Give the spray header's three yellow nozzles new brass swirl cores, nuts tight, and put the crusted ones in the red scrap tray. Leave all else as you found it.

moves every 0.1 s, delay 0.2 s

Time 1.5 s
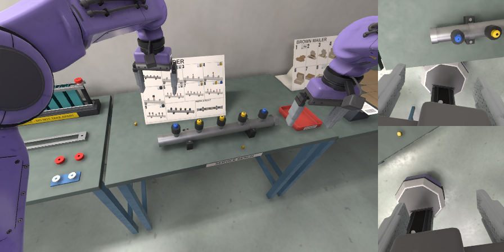C546 R585586337498600499600502493094e564508260 L476580366498600500600502493094e449521289 E505546

hold
L501501493
L502503481
L503506468
L504508456
L505509448
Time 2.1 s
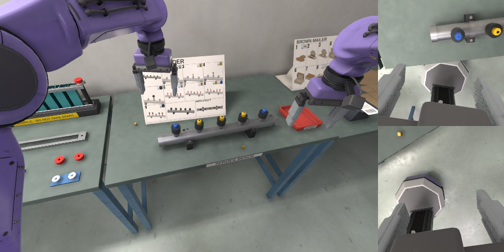C546 R585586337498600499600501493094e564508259 L476581361498600500600502493094e449518285 E505546

L506510442
L507511441
L506512441
L506511446
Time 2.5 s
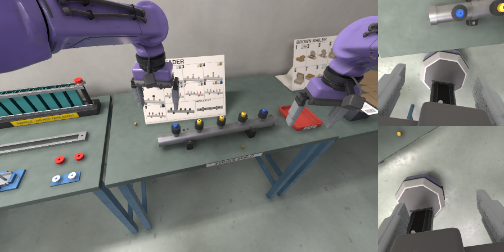C546 R585586337498600499600502493094e564508260 L478584346498600500600502493094e448509272 E505546

L505509452e490488468
L504507465
L503504479e489496490
hold
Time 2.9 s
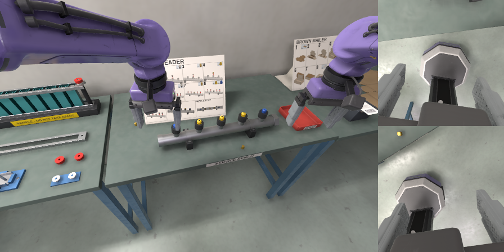C546 R585586337498600499600502493094e564508260 L480587331498600500600502493094e445505261 E505546

hold
hold
hold
hold
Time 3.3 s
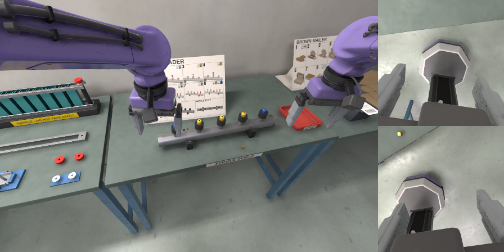C546 R585586337498600499600502493094e564508260 L480587328498600500600502493094e444505260 E505546

B500500497
B500500488
B500500475
R501500499 B500500462
B500500451
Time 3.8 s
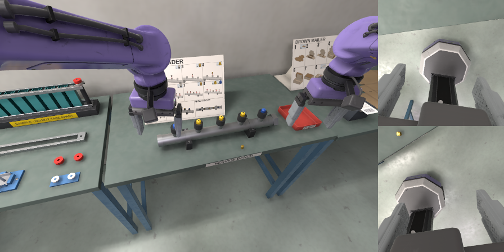C546 R585586337499600499600501493094e565508260 L480587328498600500600502493094e444505260 E505546

R502500498 L502499499 B500500441
R502500499 B500500433
L501500500 B500500426
L501500500 B500500422
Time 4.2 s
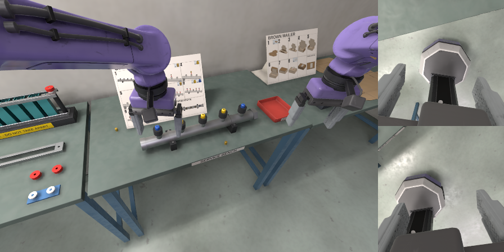C546 R585586337498600499600501493094e565508258 L480587328498600500600502493094e445505261 E505546

R501500499 B500500419
B500500418
B500500419
B500500423
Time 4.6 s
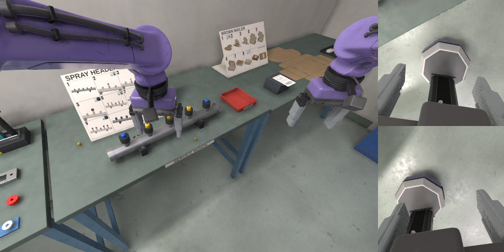C546 R586586336498600499600502493094e566508257 L481587328498600500600502493094e445505261 E505546

B500500429
B500500436
B500500445
R499499501 B500500456
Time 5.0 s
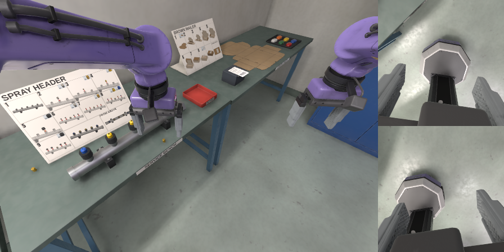C546 R586586336498600499600502493094e564508259 L481587328497600500600502493094e444505260 E505546

B500500468
R498499501 B500500480
L498500500 B501500491
R497500501 B507500498
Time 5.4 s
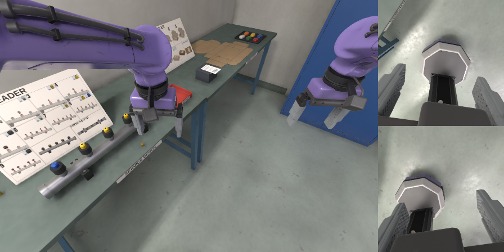C546 R585586337498600499600502493094e564508259 L481587328497600500600503493094e444505260 E505546

L498500500 B517500501
B529500501
B541500501
B551500500
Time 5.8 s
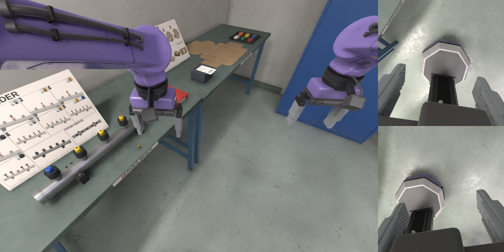C545 R585586337498600499600501493094e565508263 L480587329498600500600502493094e444505263 E505546

B558500500
B564500500
B568500501
B570500500
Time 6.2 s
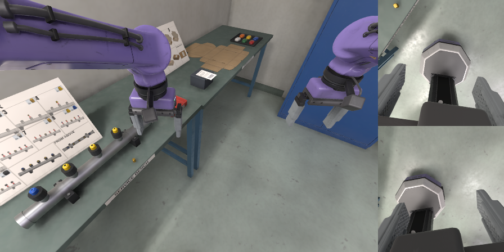C546 R585586337498600499600502493094e564508260 L480587328498600500600502493094e444505260 E505546

B569500500
B566500500
B560500500
B553500500
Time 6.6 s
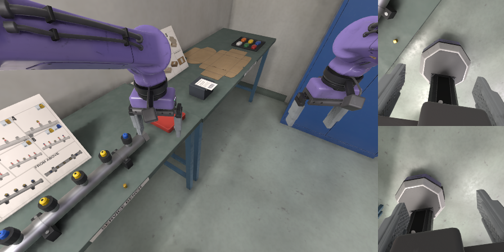C546 R585586337498600499600501493094e564508262 L480587328498600500600502493094e444505263 E505546

B544500500
B534500500
B522500500
B510500501
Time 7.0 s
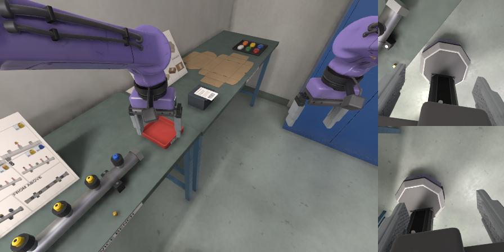C546 R585586337498600498600501493094e564508259 L480587328498600499600502493094e444504259 E505546

R500498496 B502500504
B500500512
B500500523
B500500533
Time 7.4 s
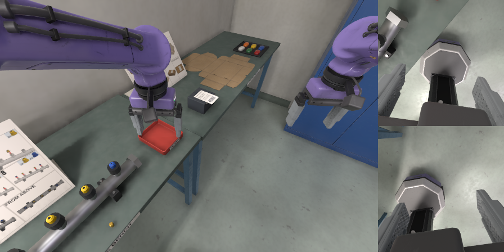C546 R585586337498600499600502493094e564508260 L480587328498600500600502493094e444505259 E505546

R498501503 L498501503 B500500542
B500500551
R498499500 B500500559
L498499498 B499500566
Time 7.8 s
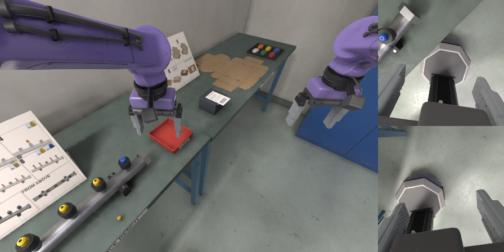C546 R585586337498600499600502493094e564508259 L480587328497600500600502493094e444504259 E505546

B500500572
B500500577
B500500581
R499500500 B500500584
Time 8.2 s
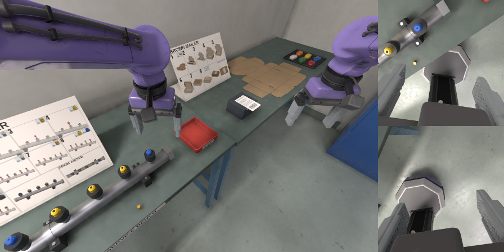C546 R585586337498600499600502493094e564508260 L480587328498600500600502493094e444504260 E505546

B500500585
B500500586
B500500585
B500500583
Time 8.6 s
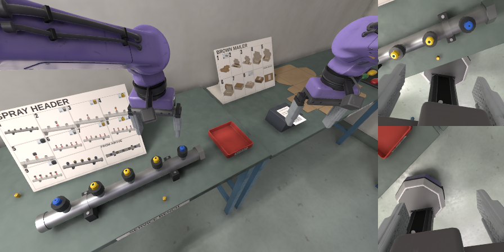C546 R585586337498600499600501493094e563508262 L480587328498600500600502493094e442504258 E505546

B500500579
B500500575
B500500569
B500500562
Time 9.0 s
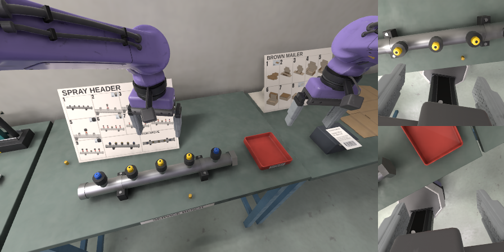C546 R585586337498600499600501493094e563508261 L480587328498600500600502493094e443504258 E505546

B500500555
L501500500 B500500547
R501500499 B500500538
R502500499 B500500528
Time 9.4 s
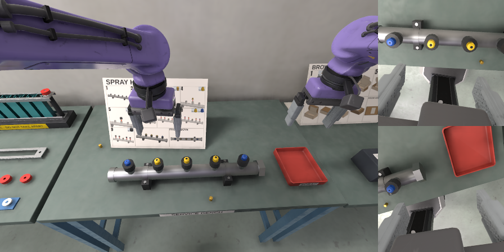C546 R585586337499600499600501493094e564508260 L480587328498600500600502493094e444504259 E505546

B500500518
R502500499 L502500500
hold
hold
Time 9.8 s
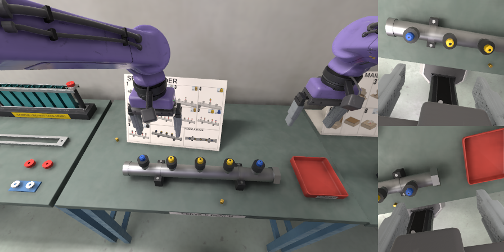C546 R585586337499600499600501493094e564508260 L480587328498600500600502493094e444505260 E505546

hold
hold
hold
L500501500500504500500
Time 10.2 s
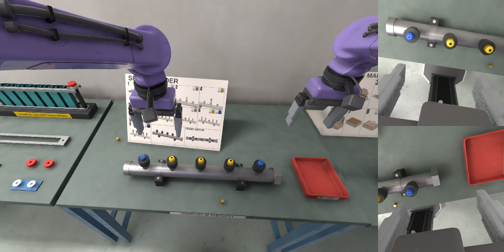C546 R585586337498600499600501493094e564508260 L480587328498600500600502493094e444505260 E505546

L501502500500508500500
L501503500500512500500
L501504500500514500500
L501504500500516500500
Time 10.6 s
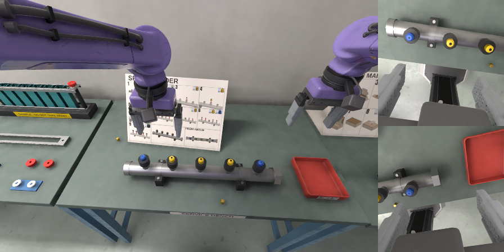C546 R585586337498600499600502493094e564508260 L480588328498600500599502488094e443505261 E505546

L501504500500518500500
L501505500500519500500
L501506500500521500500
L501506500500522500500
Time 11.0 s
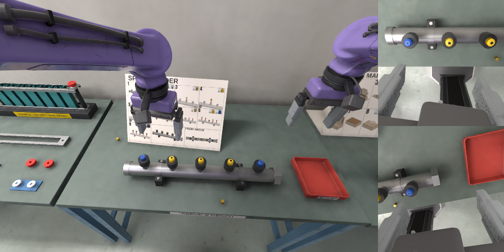C546 R585586337498600499600501493094e564508260 L480589328498600500596502471094e441505262 E505546

L501505500500523500500
L502506500500524500500
L502506500500524500500
L502506500500525500500
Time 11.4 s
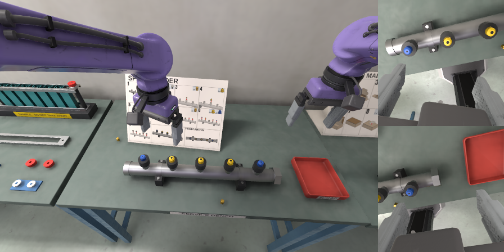C546 R585586337498600499600502493094e564508260 L480591328498600501586502450094e437506265 E505546

L502506500500525500500
L502507500500526500500
L501507500500526500500
L501507500500526500500
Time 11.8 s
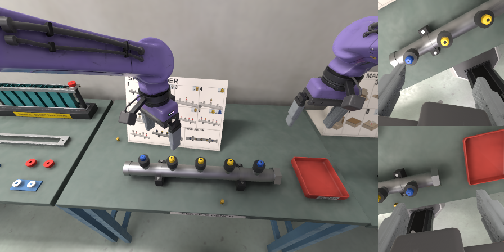C546 R585586337498600499600502493094e564508260 L480593329498600501567502426094e434508268 E505546

L501507500500526500500
L502506500500526500500
L502507500500525500500
L502506500500525500500
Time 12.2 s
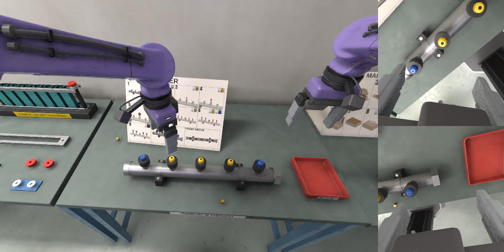C546 R585586337498600499600502493094e564508260 L480595329498600502547502412094e431510272 E505546

L502507499500524500500
L501506500500523500500
L501506500500522499500
L501505500500521499500
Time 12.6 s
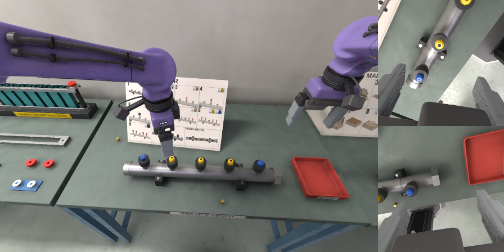C546 R585586337498600499600502493094e564508260 L481597329499600502522502402094e428512275 E505546

L501505500500520500500
L502504500500519500500e491508509
L501504500500517500500
L501504500500515500500
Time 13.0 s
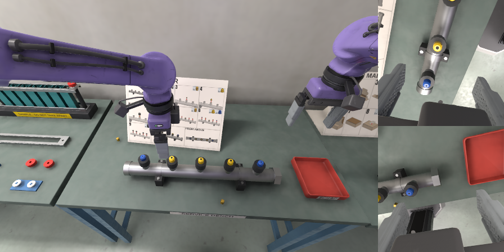C546 R585586337498600499600501493094e564508260 L481599330500600502499502400094e425514278 E505546

L501504500500513500500
L501503500500510500500
hold
L500500500
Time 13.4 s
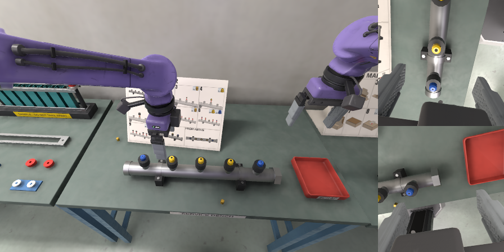C546 R585586337498600499600501493094e564508259 L481600330500600502483502401094e424516280 E505546

hold
hold
hold
hold
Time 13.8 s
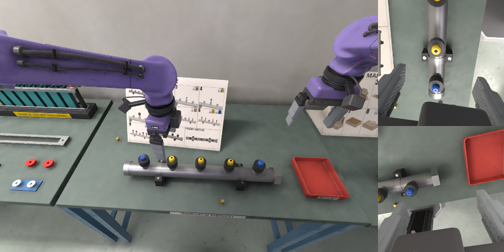C546 R585586337498600499600501493094e564508260 L481600330500600502480502402094e423516280 E505546

L500501500500503500500
L501502500500507500497
L501504500500512500500
L501505501500514500497
L500506501500516500500
L501506501500518500500
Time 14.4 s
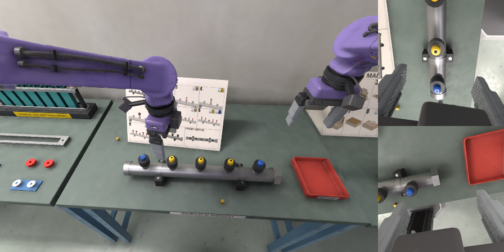C546 R585586337498600499600501493094e564508260 L482600331500600502472502404088e422517281 E505546

L501506500500520500500
L501507500500521500495
L501508500500522500500
L501508501500523500497
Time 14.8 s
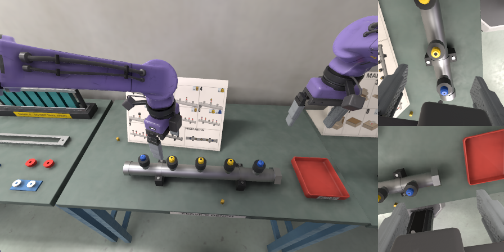C546 R585586337498600499600501493094e564508260 L482602331501600502454502411083e421519284 E505546

L501508501500524500500
L501508502500524500497
L501508501500525500500
L501508501500525500497e491514511
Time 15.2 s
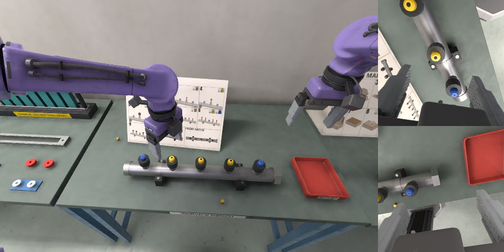C546 R585586337498600499600501493094e564508260 L482605332501600502434502425077e419522287 E505546

L501508501500526500500
L501509501500526499496
L501509501500526500500
L501509501500526499500
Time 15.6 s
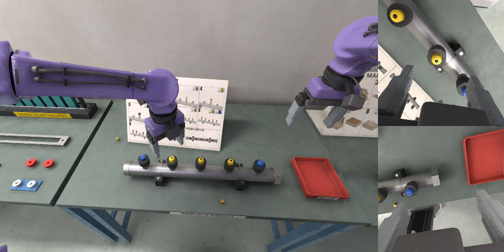C546 R585586337498600499600501493094e564508260 L483608333501600501414502449070e417527290 E505546

L501508501501526500500
L501508501500525500495
L501508501500525500500
L501508501500524500497
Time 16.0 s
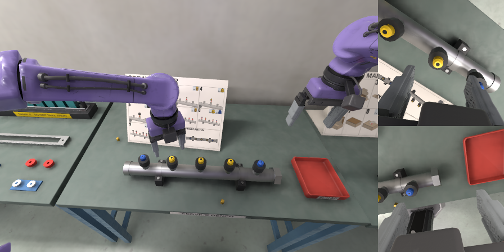C546 R585586337498600499600502493094e564508260 L484610333502600501404502471065e415530293 E505546

L502507501500523500500
L501507501500522500500
L501507501500521500500
L501507500500520499496
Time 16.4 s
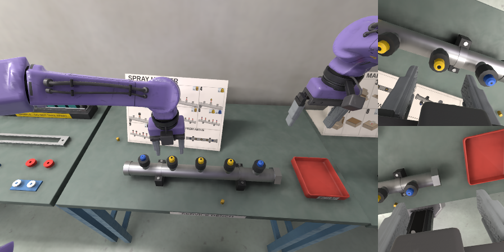C546 R585586337498600499600501493094e564508259 L485613334502600500400502497062e414534295 E505546

L501506500500519500500
L501506500500517500500e496511506
L501505501500516500500
L501505501500513500500
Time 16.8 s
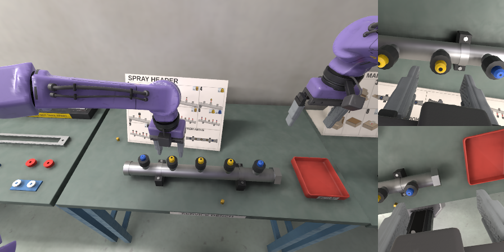C546 R585586337498600499600501493094e564508260 L486615334502600500402502521058e414537297 E505546

L500503501500509500500
L500501500500505500503
hold
L500500500500501500495
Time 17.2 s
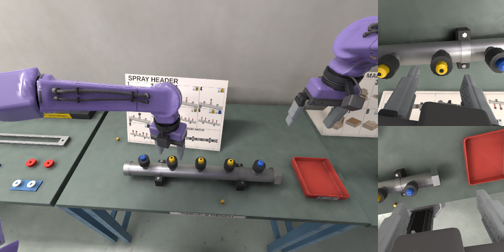C546 R585586337498600499600501493094e564508260 L486616334502600499405502531058e413539298 E505546

hold
hold
hold
hold
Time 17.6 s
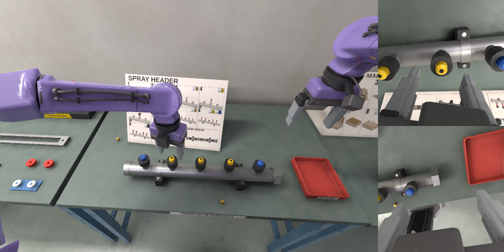C546 R585586337498600499600501493094e564508260 L486616334502600499406502533056e413539298 E505546

L500506499
L501513499
L500521499
L500525500
L500528500
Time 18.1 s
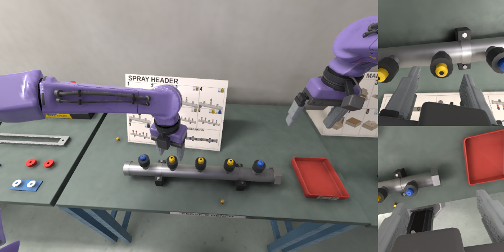C546 R585586337498600499600501493094e564508260 L486620334502600499406502533056e413540299 E505546

L501529500
L500527499
L501524499
L500516499
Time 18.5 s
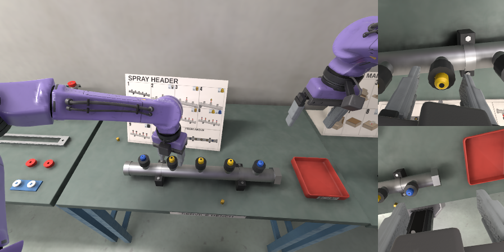C546 R585586337498600499600501493094e564508260 L486628334502600499405502533056e415544301 E505546

L500509500
hold
hold
hold
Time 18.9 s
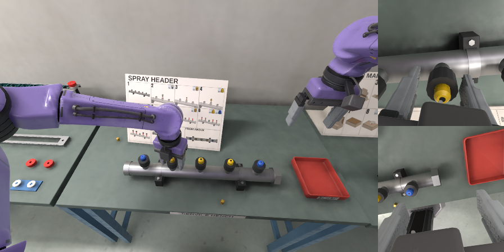C546 R585586337498600499600501493094e564508260 L486632334502600499406502533056e415545302 E505546

L500500500501500500460
L500500500501500500460
L500500500500500500460
L502499499500500499490
L502499499500500499490
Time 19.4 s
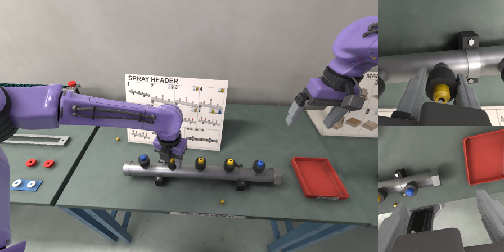C546 R585586337499600499600501493094e564508260 L486632334502600500406502533036e415545302 E505546

L502499499500500499490
hold
hold
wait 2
L502499499500497499500
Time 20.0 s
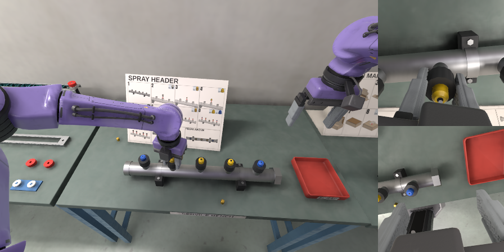C546 R585586337498600499600501493094e564508259 L486632334502600500406502533036e415545302 E505546

L502499499500494499500e499502500
L502499499500490499500
L502500499500487499500
L502500499500483499500
L502500499500480499500
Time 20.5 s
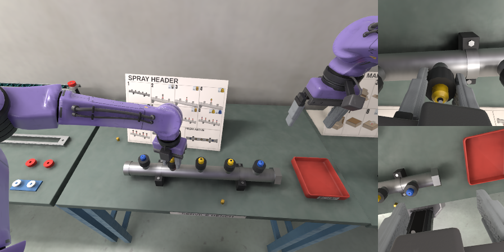C546 R585586337498600499600501493094e564508259 L486632334502600500403502524036e415545302 E505546

L502500499500477499500
L502500499500474499500
L502500499500470499500
L502500499500466499500e506490497
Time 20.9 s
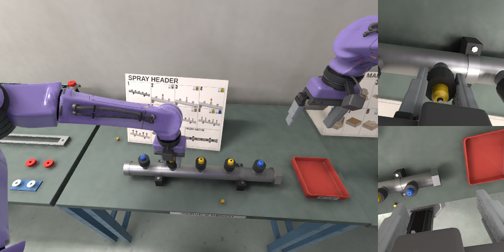C546 R585586337498600499600501493094e564508260 L485632334502600501400502503036e417542301 E505546

L501500499500464499500
L501500499500462499500
L501500499500462499500
L501500499500464499500
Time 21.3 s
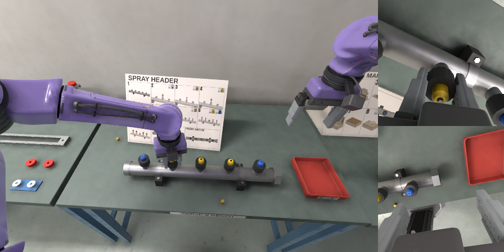C546 R585586337498600499600501493094e564508259 L485632334501600501407502463036e419539300 E505546

L501500499500473499500
hold
hold
hold
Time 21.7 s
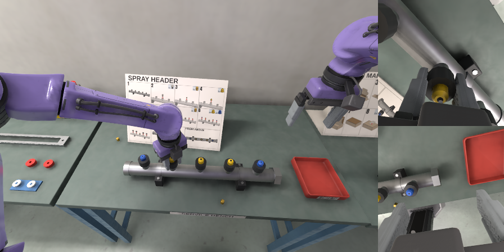C546 R585586337498600499600501493094e564508259 L484632334501600502421502439036e422535299 E505546

hold
hold
L501500499500492499500
L501500499500482499500e503496498
L501500499500469499500
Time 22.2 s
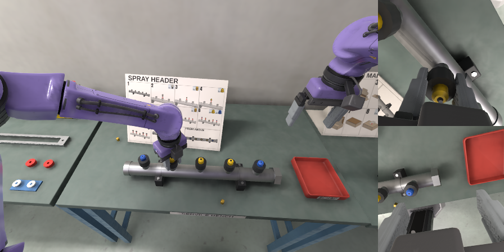C546 R585586337498600499600501493094e564508259 L484632334501600502422502438036e422535299 E505546

L500500499500458499500
L500500499500451500500
L500500499500447500500e518483491
L500500498501445500500
